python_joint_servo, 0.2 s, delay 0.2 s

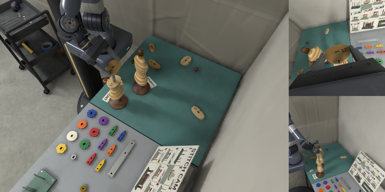R joints 67 2 121 54 59 73, 316 -198 328, 71 13 -70, 18 -98 0, 79. Torso joints 590. Base. Camera 727 -592 986, -28 44 -85, 84 55 1
arm.servo_j([1.161, 0.031, 2.107, 0.949, 1.038, 1.272])
arm.gripper.move(0.079)
torso.move(0.590)
base.move(0.000, 0.000, 0.000)

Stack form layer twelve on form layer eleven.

arm.servo_j([1.215, -0.056, 2.238, 0.982, 0.938, 1.296])
arm.gripper.move(0.074)
